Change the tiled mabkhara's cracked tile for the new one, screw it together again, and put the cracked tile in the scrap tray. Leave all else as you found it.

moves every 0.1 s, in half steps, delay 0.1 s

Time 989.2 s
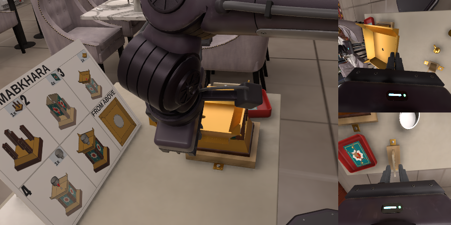C532 R512603482500600500404500528022e581510504 L506574356518579559477562425002e570514295

R504514500
R504516500500500500505
R504518500
R502516502
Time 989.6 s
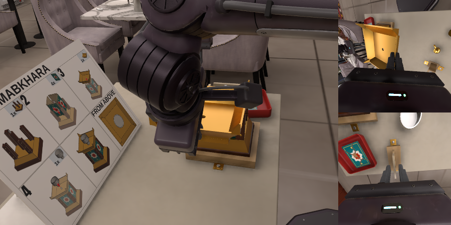C532 R512605482500600500404500528022e581511505 L506573356518579559477562425002e570514295

R502514502
R502512502500500500490
R502510502e492516501
R502506502500500500503
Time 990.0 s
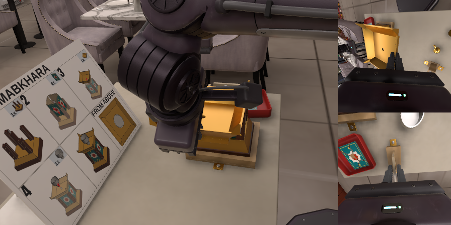C532 R512609482500600500404500528012e580513505 L506573356518579559477562425002e570514295

hold
R504500500
R504500500500500502488
hold
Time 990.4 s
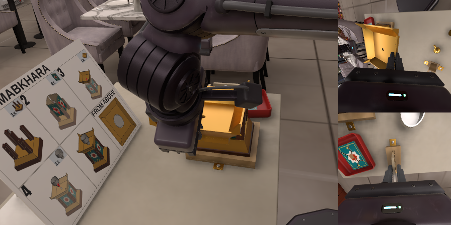C532 R512610482500600500404500528015e580514506 L506573356518579559477562425002e570514295

R502498502500500500500
hold
hold
hold
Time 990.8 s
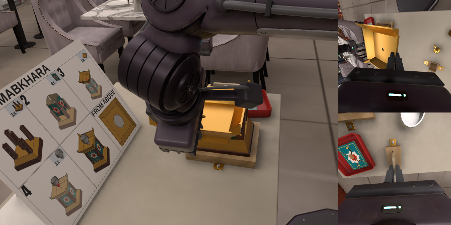C532 R512610482500600500404500529005e580514506 L506573356518579559477562425002e570514295

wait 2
R504496500
R504492500
R502488500
R502486502
R502486502
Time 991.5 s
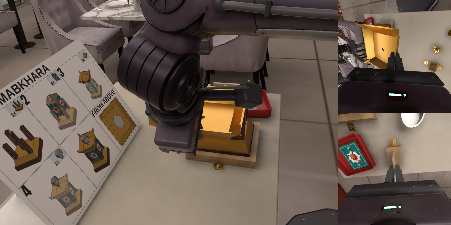C532 R512609482500600500404500528005e580514505 L506574356518579559477562425002e570514295

R504486502
R504486500
R502486500
R502486502
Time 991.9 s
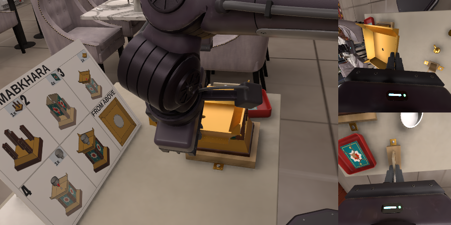C532 R512606482500600500404500528005e581512505 L506573356518579559477562425002e570514295

R502488502
R504488502
R504486500
R502486500
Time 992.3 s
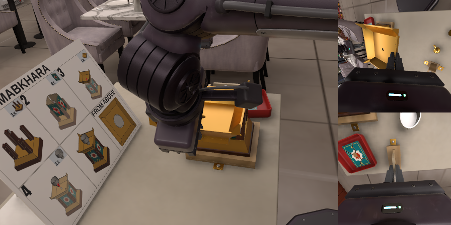C532 R512604482500600500404500528005e581511505 L506574356518579559477562425002e570514295

R502488502
hold
R504498502
hold
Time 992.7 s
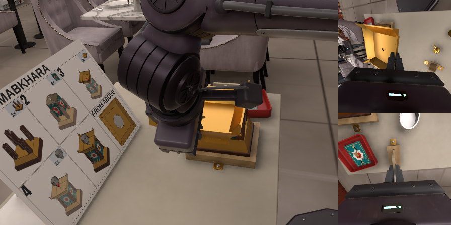C532 R512602482500600500404500528005e581510505 L506573356518579559477562425002e570514295

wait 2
R504486500
R504472500
R506458500
R510452497
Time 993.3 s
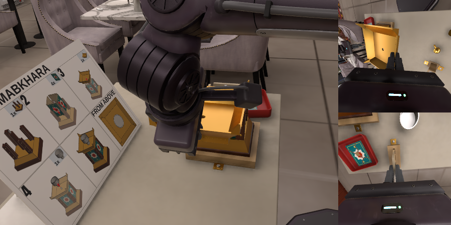C532 R512599482500600500404500529005e582509505 L506574356518579559477562425002e570514295

R514454497
R516456493
R521458486
R527458480
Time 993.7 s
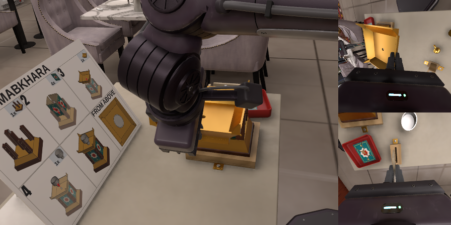C532 R514589481500600500404500528005e585504504 L506573356518579559477562425002e570514295

R530460476e516474493
R532462472e519466487
R534464469
R536466467
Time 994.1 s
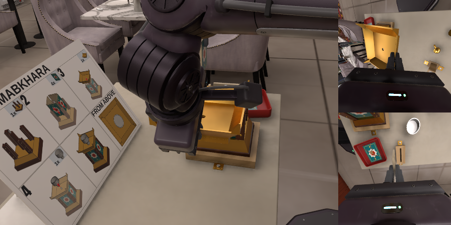C532 R520581475500600500404500529005e590498503 L506573356518579559477562425002e570514295

R536470465e519476487
R536474465e521470480
R533476463
R529480464
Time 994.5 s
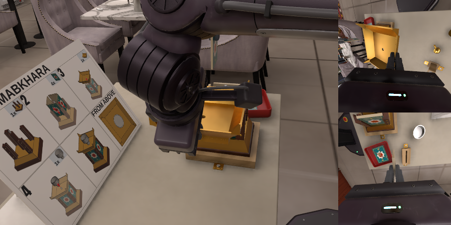C532 R527574467500600500404500529005e595492501 L506574356518579559477562425002e570514295

R525486464
R523488464
R523490460
R521490456e500486478
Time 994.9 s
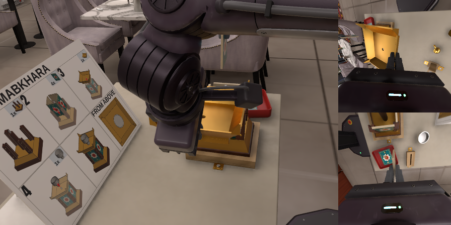C532 R533571458500600500404500529005e597490500 L506574356518579559477562425002e570514295

R519490454e504478470
R519490452
R518492450
R516492449
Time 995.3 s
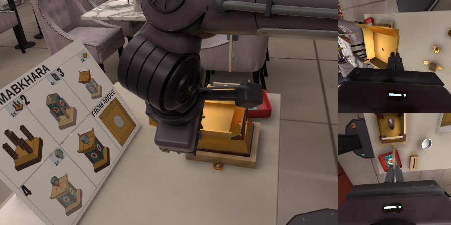C532 R537569447500600500404500528005e597487494 L506573356518579559477562425002e570514295

R512494447
R510494447
R510496449
R508496451
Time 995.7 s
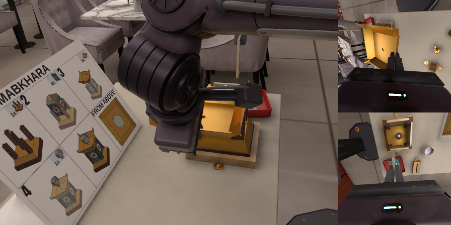C532 R539568437500600500404500529005e594486490 L506574356518579559477562425002e570514295

R504498450
R500500448
R498504450
R497508454
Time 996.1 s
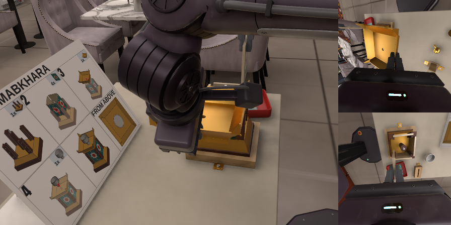C532 R539568424500600500404500528005e589487481 L506573356518579559477562425002e570514295

R498514470498500500500
R501522486
R502522496
R502520502
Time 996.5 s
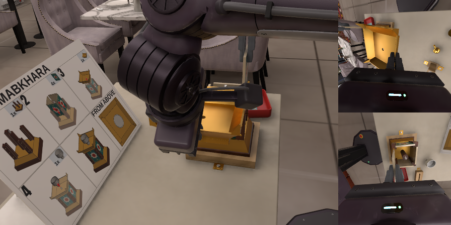C532 R538571418500600500404500529005e586488478 L506574356518579559477562425002e570514295

hold
R504502502
hold
R504498500
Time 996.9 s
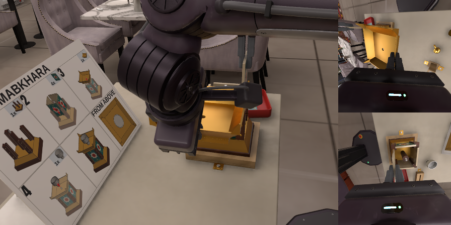C532 R538574418500600500404500529005e585489478 L506574356518579559477562425002e570514295

hold
R504500502
hold
R504502502
hold
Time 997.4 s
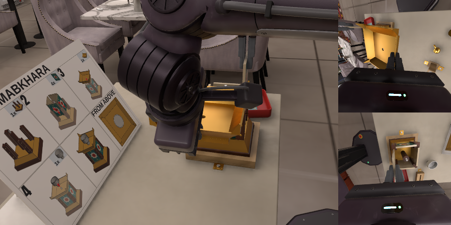C532 R539575418500600500404500529005e585490478 L506574356518579559477562425002e570514295

R502504502
R502504502
R502506500
R502506500
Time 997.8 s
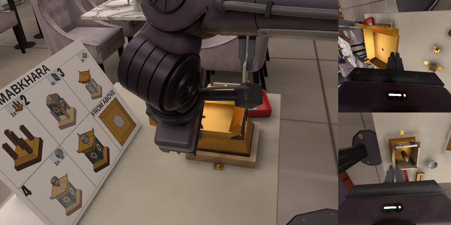C532 R539576418500600500404500529005e584490478 L506574356518579559477562425002e570514295

R504506502
R504506502e499498492
R502496502e498500496
hold
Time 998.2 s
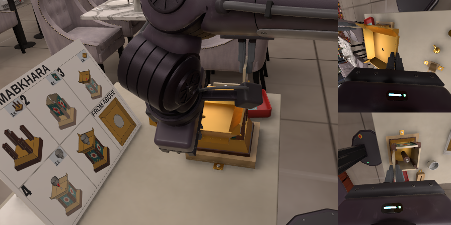C532 R539577418500600500404500528005e584490478 L506573356518579559477562425002e570514295

hold
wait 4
R504498502
R506500502
hold
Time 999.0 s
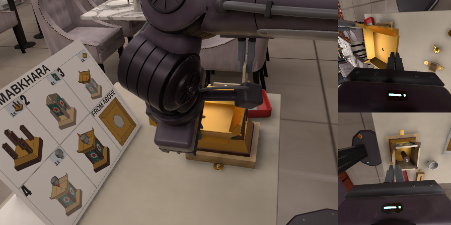C532 R539577418500600500404500529005e584490479 L506574356518579559477562425002e570514295

R504502500
R502504500
R502504502
R504504502
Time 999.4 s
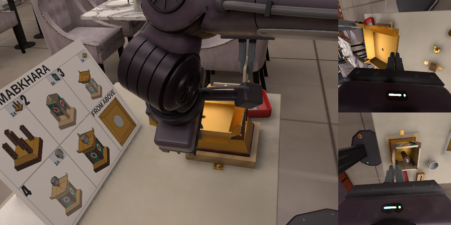C532 R539578418500600500404500528005e583491479 L506574356518579559477562425002e570514295

R504504502
hold
R504502502
R504504502
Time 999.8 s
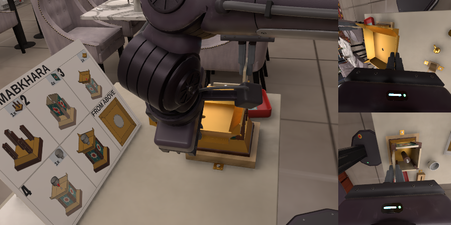C532 R539579418500600500404500529005e583491479 L506573356518579559477562425002e570514295

R504506502
R504504500
R502502500
hold
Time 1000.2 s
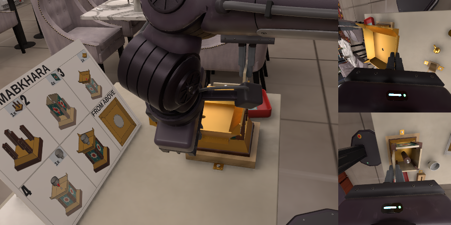C532 R539580418500600500404500529005e583492479 L506573356518579559477562425002e570514295

R504500502
hold
hold
hold
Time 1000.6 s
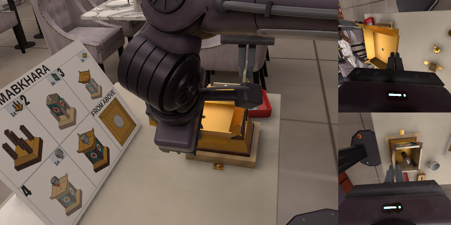C532 R539580418500600500404500528005e582492479 L506574356518579559477562425002e570514295

hold
R504498502
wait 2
R504500502
R504506502
R504510502
R504510502
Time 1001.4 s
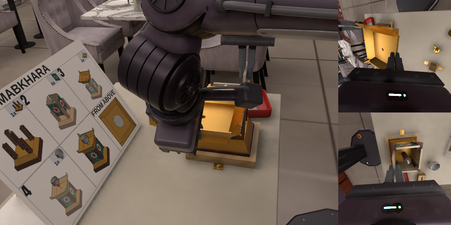C532 R539581418500600500404500528005e582492479 L506573356518579559477562425002e570514295

R504510502
R504510502
R504508502
R504508500
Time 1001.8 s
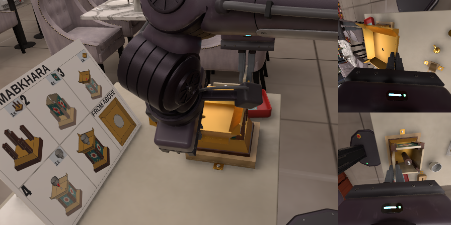C532 R539584418500600500404500528005e581493479 L506574356518579559477562425002e570514295

R504510500
R504510502
R504510502
R504510502
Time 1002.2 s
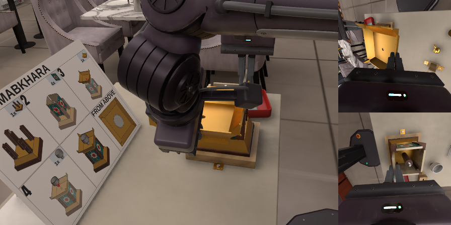C532 R539587418500600500404500528005e580495479 L506574356518579559477562425002e570514295

R504510500
R504508500
R504508500
R504510502
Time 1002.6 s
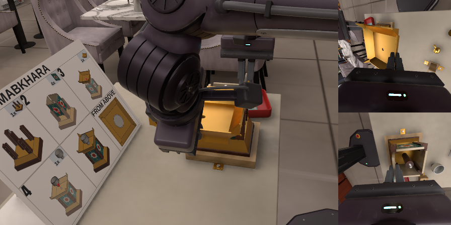C532 R539589418500600500404500528005e579496479 L506574356518579559477562425002e570514295

R504510502
R504510502
R504510500
R504510500
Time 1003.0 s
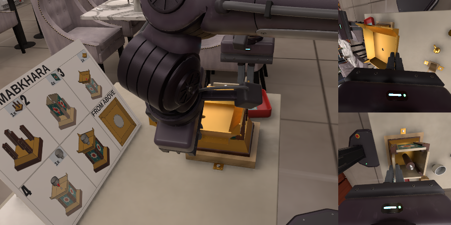C532 R539592418500600500404500528005e578497479 L506574356518579559477562425002e570514295

R504510502
R504510502
R504510502
R504508502
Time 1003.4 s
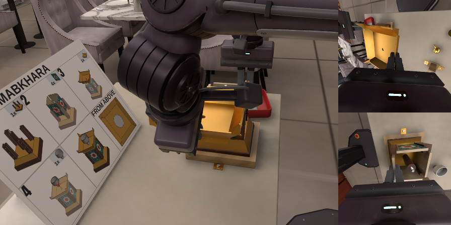C532 R539594418500600500404500528005e577498479 L506574356518579559477562425002e570514295

R504508502
R504508502
R504506500
R502504500
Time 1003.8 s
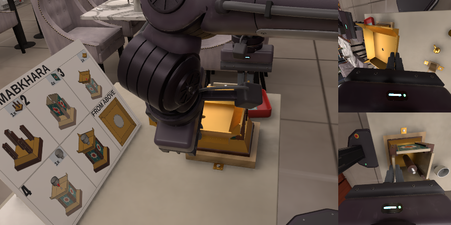C532 R539596418500600500404500528005e576499479 L506574356518579559477562425002e570514295

R502504500
R504504502
R504504502
hold
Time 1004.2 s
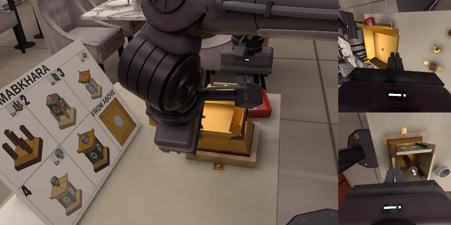C532 R539597418500600500404500528005e576500479 L506574356518579559477562425002e570514295

R504502502
R504504502
hold
R502498502
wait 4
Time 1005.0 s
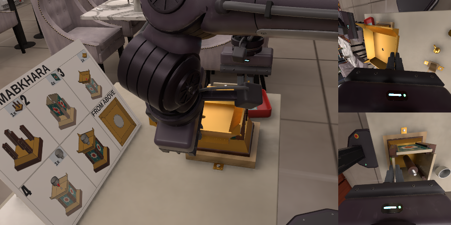C532 R539597418500600500404500529005e576500479 L506573356518579559477562425002e570514295

hold
R504498500500500500517
hold
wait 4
R502496502
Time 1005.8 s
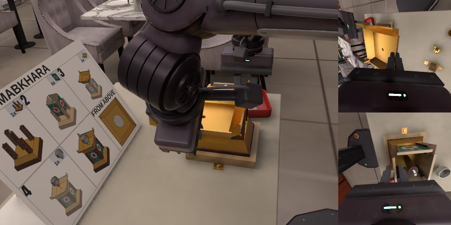C532 R539597418500600500404500528022e576500479 L506573356518579559477562425002e570514295

R502484502
R502470502
R502458502
R502450504500500500503
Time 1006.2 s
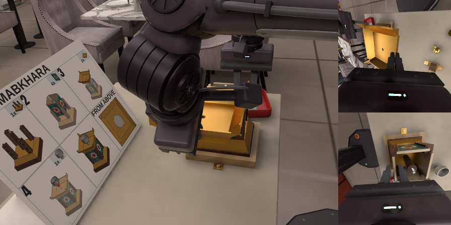C532 R539594418500600500404500529022e577498479 L506574356518579559477562425002e570514295

R499448512
R496450522502500500507
R492464529
R488478533500500500510
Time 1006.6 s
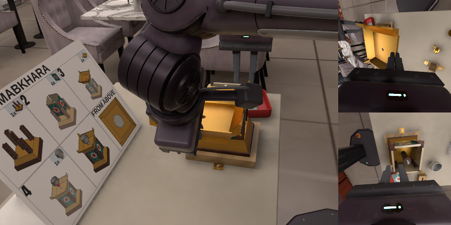C532 R538582421500600500404500528028e582493481 L506573356518579559477562425002e570514295

R485488539
R481492544500500500504
R478494548
R476494550500500500503
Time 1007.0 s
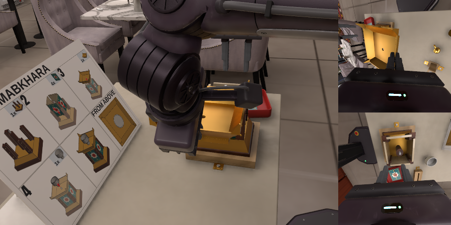C532 R533580430500600500404500528036e584492485 L506573356518579559477562425002e570514295

R474494550
R470496548502500502504
R467496547
R465496545500500500504
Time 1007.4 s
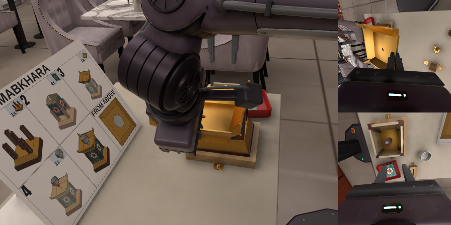C532 R527579439500600500404500528043e585492487 L506573356518579559477562425002e570514295

R465498539
R462498533500500500505
R460500525
R457502519500500502506
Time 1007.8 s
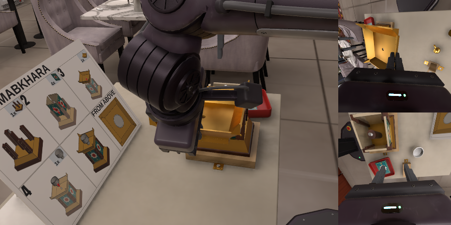C532 R517579448501600500404501529052e583494485 L506573356518579559477562425002e570514295

R453506518
R449510518500500500507
R447514520
R449516518500500502505
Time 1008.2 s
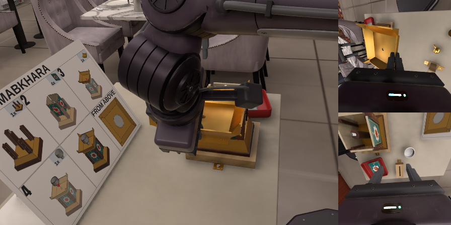C532 R507580451501600500404500528065e579496480 L506573356518579559477562425002e570514295

R453520518
R457524515
R469524512
R481526507500500500503
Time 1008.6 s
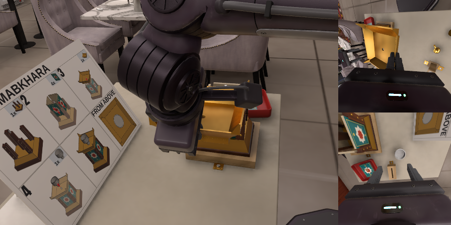C532 R495586455500600500404500528070e571504472 L506573356518579559477562425002e570514295

R488528507e479534492
R494534504
R496540504e482536503
R498546504
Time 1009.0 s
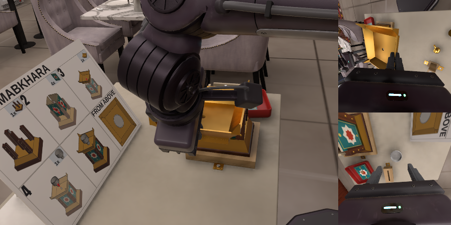C532 R492593456501600500404501528073e567511472 L506573356518579559477562425002e570514295

R498552502
R498554500500500502505e484542501
R502550500
R504544504e486540503
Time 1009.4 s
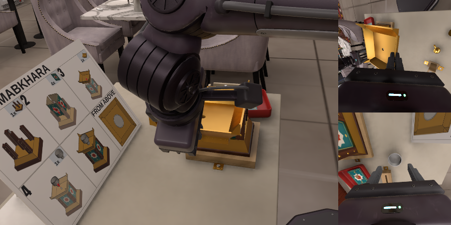C532 R491605456500600500404500529073e565518474 L506574356518579559477562425002e570514295

R504534502
R504522502500500500496
R504508502
hold
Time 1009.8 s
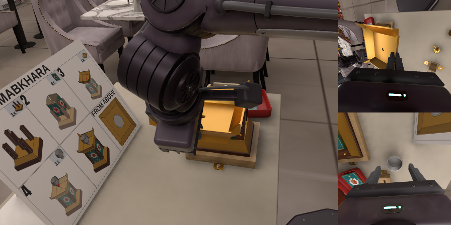C532 R491611457500600501404500528078e563522475 L506573356518579559477562425002e570514295

hold
hold
hold
L507498510
L512496521
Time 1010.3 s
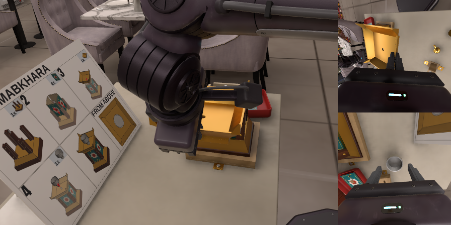C532 R491611456500600501404500528074e563522475 L507574356518579559477562425002e570515295

L514496531
L517496537
L519498541
L517496541
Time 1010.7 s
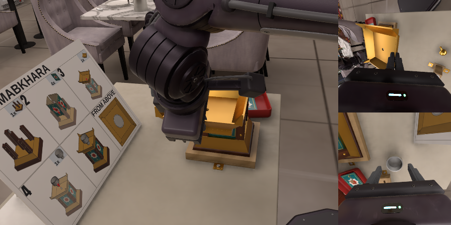C532 R491611457500600501404500528074e563522475 L509574363518579559477562425002e570517294

L517496541
L517496541
L517498541
L517498539
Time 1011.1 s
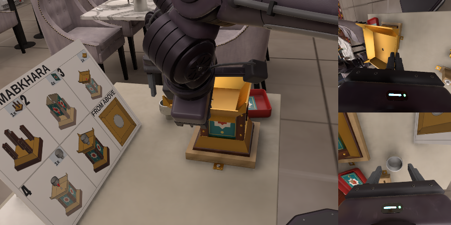C532 R491611457500600501404500528074e563522475 L512574372518579559477562425002e569519293

L517496539
L517496539
L517496539
L517498541
